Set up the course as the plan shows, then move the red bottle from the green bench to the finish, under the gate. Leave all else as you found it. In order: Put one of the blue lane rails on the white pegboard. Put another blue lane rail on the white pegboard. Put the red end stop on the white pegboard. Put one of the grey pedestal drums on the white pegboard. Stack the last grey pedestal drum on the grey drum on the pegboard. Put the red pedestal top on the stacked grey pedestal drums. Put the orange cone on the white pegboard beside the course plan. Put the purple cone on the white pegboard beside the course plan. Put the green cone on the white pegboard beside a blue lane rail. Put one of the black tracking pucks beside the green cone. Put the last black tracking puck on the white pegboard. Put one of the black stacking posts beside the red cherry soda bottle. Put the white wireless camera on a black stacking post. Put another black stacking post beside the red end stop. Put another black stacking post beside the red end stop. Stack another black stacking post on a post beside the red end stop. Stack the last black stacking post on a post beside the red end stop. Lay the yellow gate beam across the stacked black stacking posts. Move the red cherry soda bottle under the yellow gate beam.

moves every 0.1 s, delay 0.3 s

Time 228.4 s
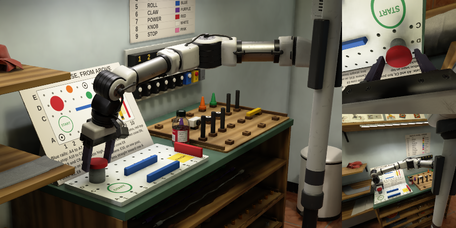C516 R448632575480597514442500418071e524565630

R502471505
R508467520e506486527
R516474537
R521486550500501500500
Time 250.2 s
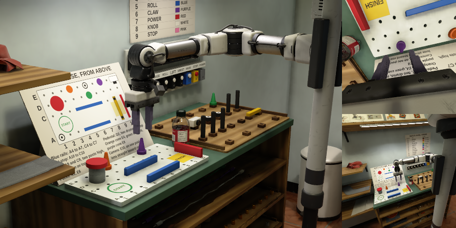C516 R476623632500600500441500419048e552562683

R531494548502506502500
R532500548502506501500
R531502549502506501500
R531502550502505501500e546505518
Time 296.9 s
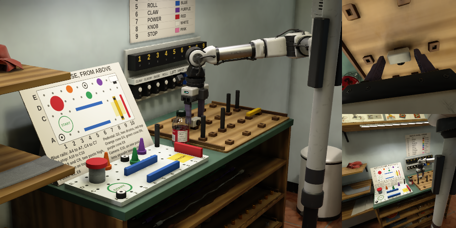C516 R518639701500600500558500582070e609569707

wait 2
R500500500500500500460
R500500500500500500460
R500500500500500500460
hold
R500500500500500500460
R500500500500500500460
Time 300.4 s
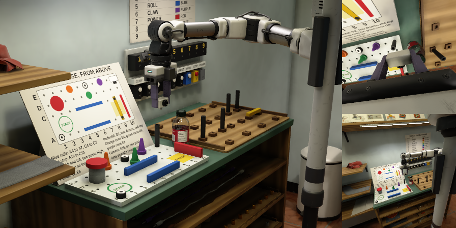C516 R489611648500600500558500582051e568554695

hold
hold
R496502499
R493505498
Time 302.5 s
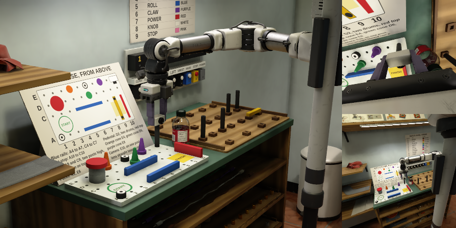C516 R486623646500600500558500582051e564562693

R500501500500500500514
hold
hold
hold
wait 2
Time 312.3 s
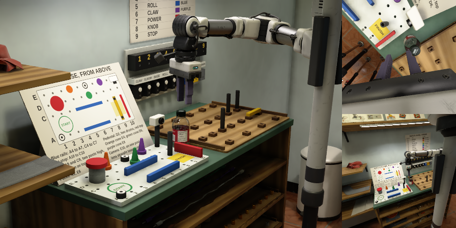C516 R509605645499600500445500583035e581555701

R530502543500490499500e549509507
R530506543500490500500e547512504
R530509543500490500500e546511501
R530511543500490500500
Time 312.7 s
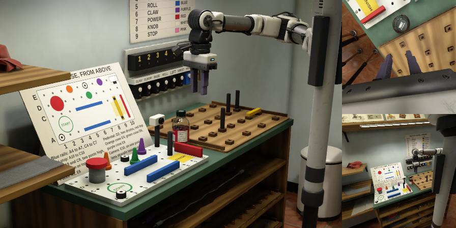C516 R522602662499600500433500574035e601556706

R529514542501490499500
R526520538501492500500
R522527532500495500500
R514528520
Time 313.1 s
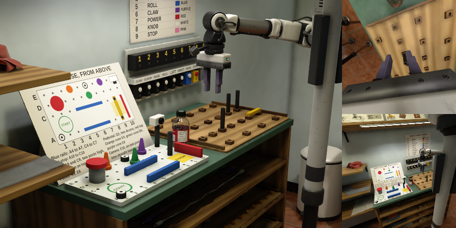C516 R534606680499600499423500564035e620560707

R506525509
R502516502
hold
hold
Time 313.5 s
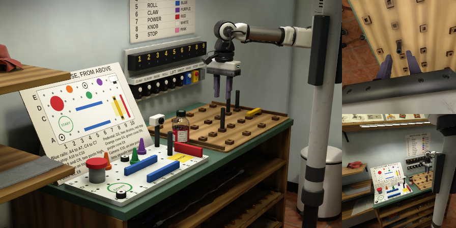C516 R543615693500600499418500558035e633566705

hold
R500509500e499509499
R500518500e501511499
R500525499e501515498
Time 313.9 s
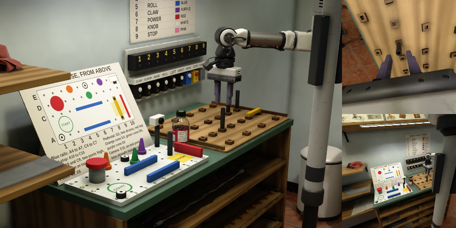C516 R543619694500600500418500558035e634567705

R500526500
R500523499
R501518500
R500509500
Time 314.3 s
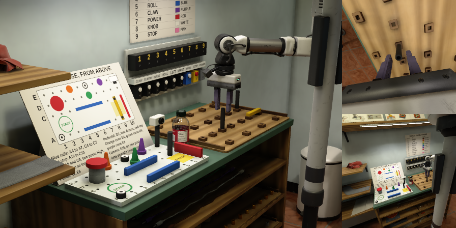C516 R543627694500600500418500558035e634571704

R500503500
hold
hold
R500500500500499500466
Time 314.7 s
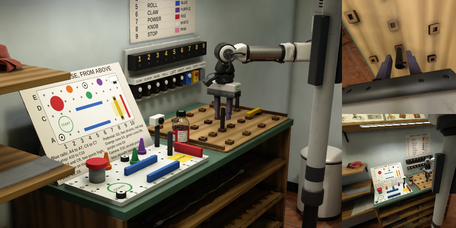C516 R543633694500600500418500558035e634575704

hold
R500500500500500500500
hold
hold
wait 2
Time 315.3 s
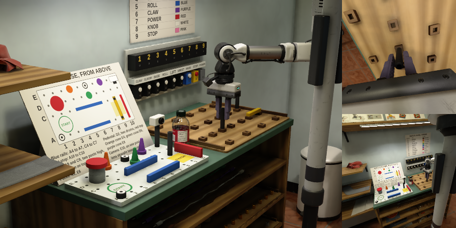C516 R543633694500600500418500557016e634575704

hold
R500488500
R499477497
R494469484
R488471470
R483478457
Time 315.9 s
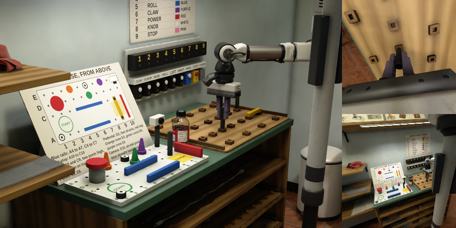C516 R543632694500600500418500558015e634574704

R481487451
R480492448
R480494448e456502502
R480494448
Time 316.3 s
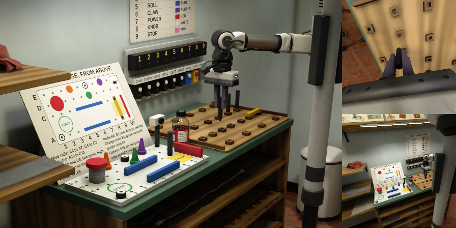C516 R539620683500600500418500558015e627569706

R480495448
R480494448
R480494448
R480495448500500500500
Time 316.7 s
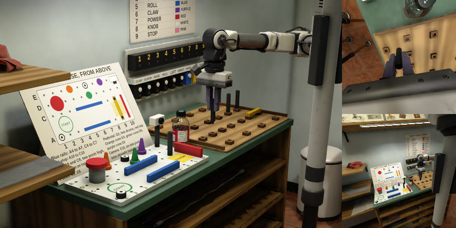C516 R531617662500600500418500558015e610568707

R479496448
R479500448
R480506450e449506476
R483519456e458512477
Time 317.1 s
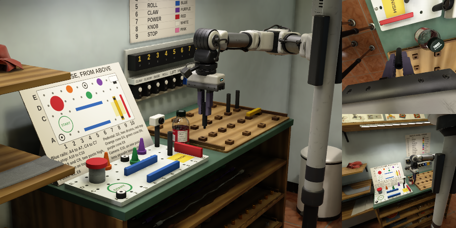C516 R523615640500600500418500558015e588566703

R487529465
R493532479
R497528491
R500517499
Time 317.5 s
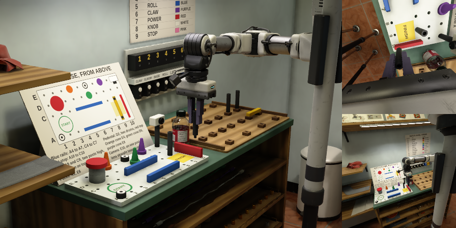C516 R515618620500600500418500558015e567567694

hold
R500500501
hold
hold
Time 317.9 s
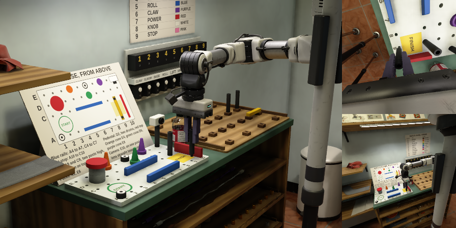C516 R513629614500600500418500558015e563572691

R500502500
R500505500
R500506500
R500506500
R500506500
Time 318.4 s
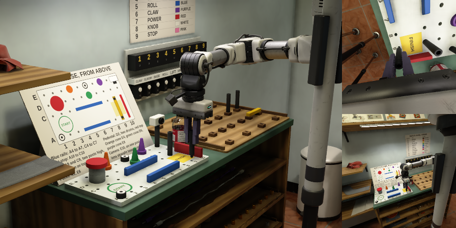C516 R513630615500600500418500558015e563573691

R500506500
R500506500
R500506500
R500506500
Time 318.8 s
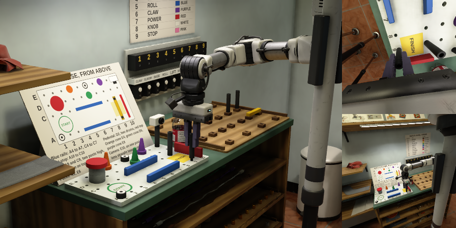C516 R513632615500600500418500558015e563574691

hold
hold
R500501500500500500519
hold
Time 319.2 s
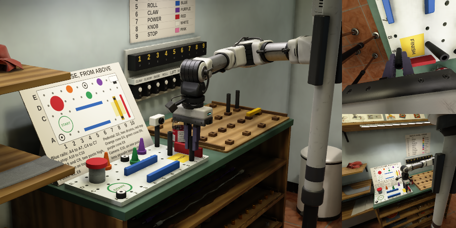C516 R513634615500600500418499558015e563575691

hold
hold
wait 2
R500499500
R500488500
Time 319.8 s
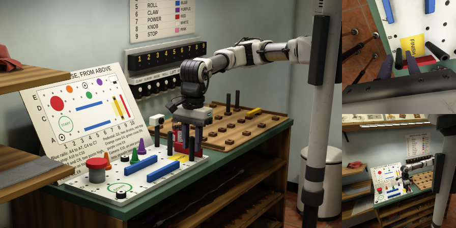C516 R513635615500600500418499558034e563575691

R500473501
R502459505
R506452511e508480508
R512457523
R518469536
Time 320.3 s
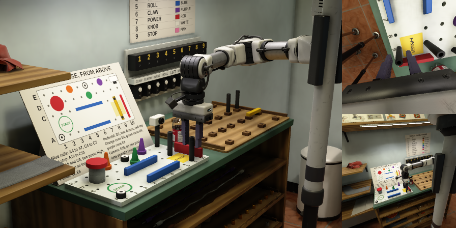C516 R513630615499600500418499558034e563572691

R523481546
R525490549
R526496550
R527499551
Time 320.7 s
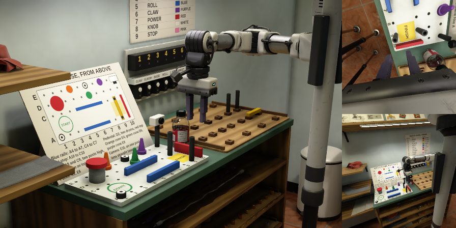C516 R518613623499600500418499558034e571565697

R526500551e561491512
R525500551e560486508
R523500552
R522500553
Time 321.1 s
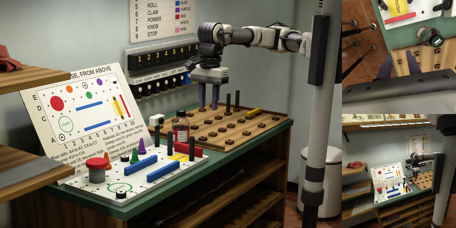C516 R528610644499600500418499558034e595564705

R520499553
R519500553
R517500554
R515500555
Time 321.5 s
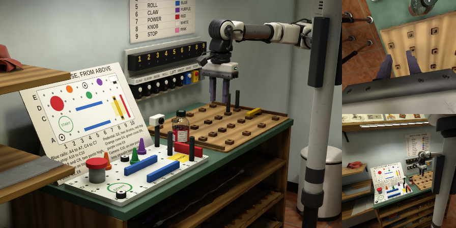C516 R538610665500600500418500558034e618561707

R514500555
R512500556
R511500556
R509500557
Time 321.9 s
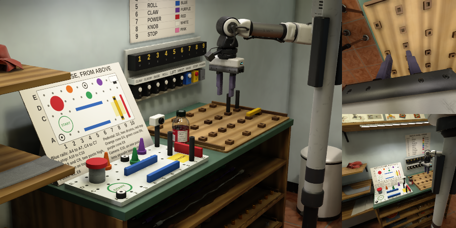C516 R545610688500600500418500558034e634562705

R508500556
R507500557
R507500557
R507501557
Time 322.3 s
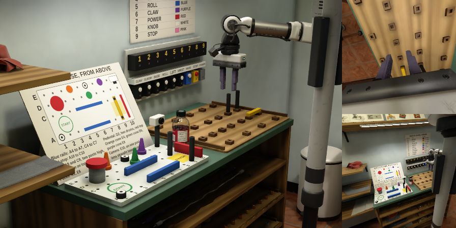C516 R549610711500600499418500558034e639562703

R507506554
R506514550
R504522536
R501526518e493516501
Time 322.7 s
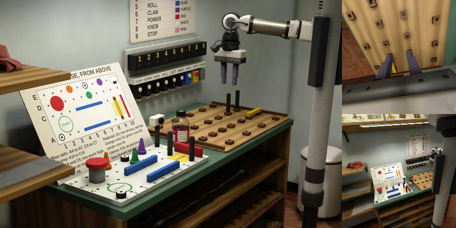C516 R552610734500600499418500558034e638561704

R499519505
R499509500
hold
hold
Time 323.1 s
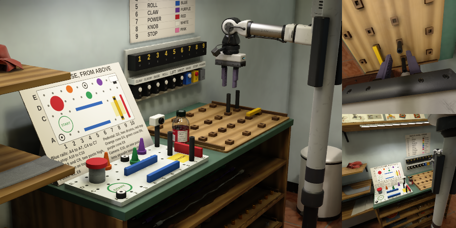C516 R554617749500600499418500558034e633564705

R499508500
R499517499
R499525499
R500526499
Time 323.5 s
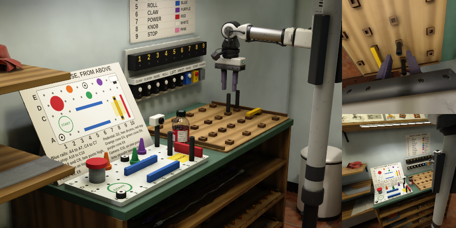C516 R554620749500600500418500558034e633566705

R500523500
R500517500
R500509500
hold
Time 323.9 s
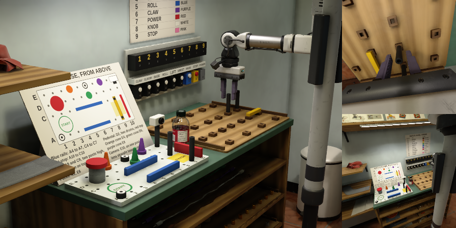C516 R554629749500600500418500558034e633570704

hold
hold
R500500500500500500466
hold
hold
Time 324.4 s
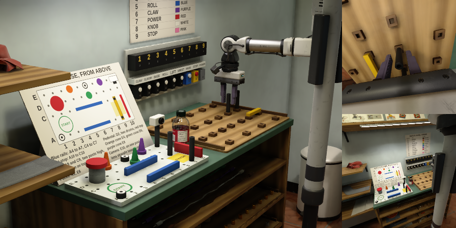C516 R554633749500600500418500558034e633572704

hold
hold
hold
hold
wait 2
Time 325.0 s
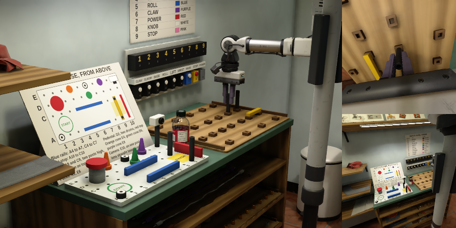C516 R554633749500600500418500558015e633572704

hold
R500487500
R499475497
R495466483
R491467467
R488473455
R487481449
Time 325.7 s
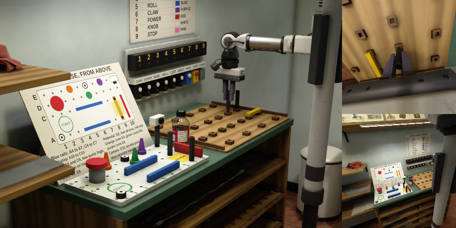C516 R553628749500600500418500558015e633569704

R486486445
R486488444e497498501
R485488445e493499502
R484488445e488498503
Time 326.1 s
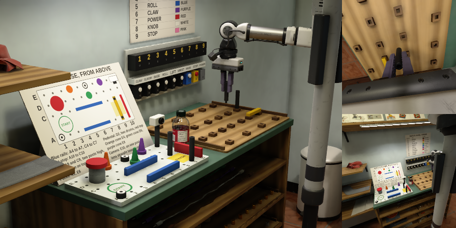C516 R549617732500600501418499558015e636564704

R483487445e484496503
R481488445
R479488446
R478489448
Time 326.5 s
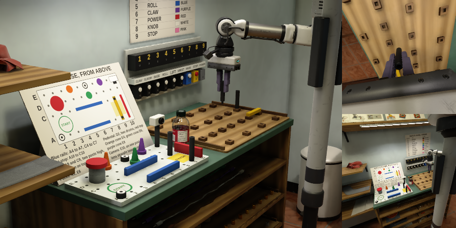C516 R543612710500600501418500558015e634563705

R476487449
R475487449
R473488450
R472488452
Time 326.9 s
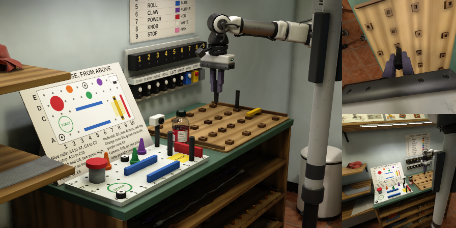C516 R536607688500600500418500558015e624561707

R470488453
R468488453
R467488453
R467489454500500500500
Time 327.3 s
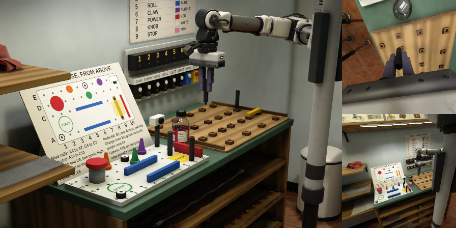C516 R525602667500600500418500558015e606556707

R467492454
R467498455e449497477
R470512459
R475525466
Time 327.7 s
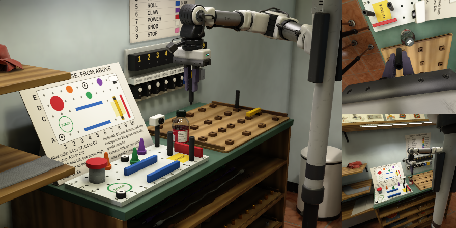C516 R512597648500600500418500558015e584551702

R485530479
R494528491
R499518499
hold
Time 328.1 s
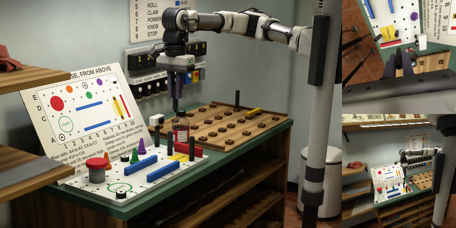C516 R500601631500600501418500558015e565552693

hold
hold
R499503497
R497505493
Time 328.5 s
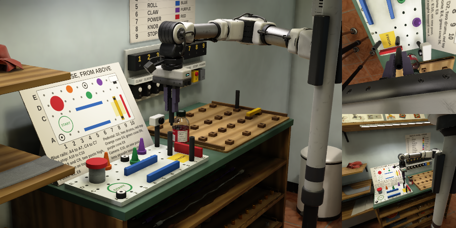C516 R498609628500600500418500558015e563555692

R497508493
R498508496
R499505499
hold
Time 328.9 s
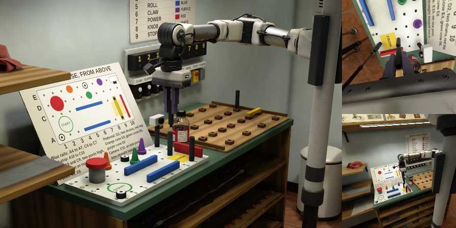C516 R497610627500600500418500558015e562556691

R500500500
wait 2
R500502500
R500505500
R500506500
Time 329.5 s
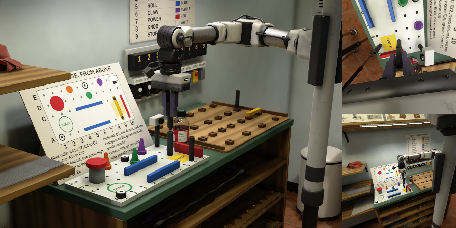C516 R497612626500600500418500558015e561557691

R500506500
R500506500
R500506500
R500504500
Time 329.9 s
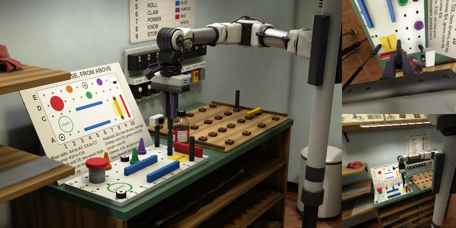C516 R497613626500600500418500558015e561558691

hold
hold
R500500500500500500519
hold
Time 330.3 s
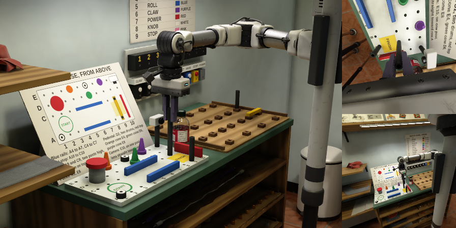C516 R497615626500600500418500558015e561559691

hold
hold
hold
hold
R500493500
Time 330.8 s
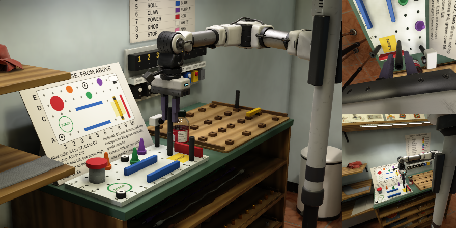C516 R497616626500600500418500558032e561559691

R500478500
R502463503
R506454509
R513457519e518483510
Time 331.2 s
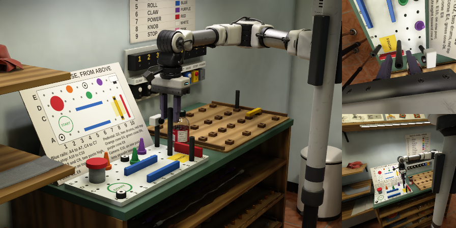C516 R497614626500600500418500558034e561558691

R523469532
R530484542
R533495546
R533502546
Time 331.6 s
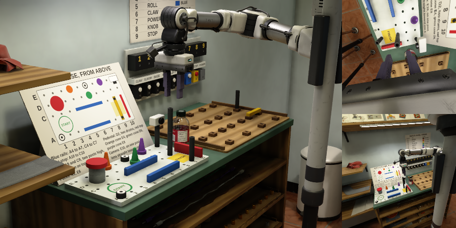C516 R501596631499600500418499558034e565550693

R533505546
R533506546e554503514
R533507546e557493510
R532507547
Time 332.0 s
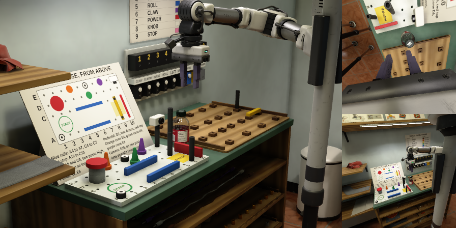C516 R514595650500600500418500558034e584550702

R531507548
R530507549
R529507550
R527506550
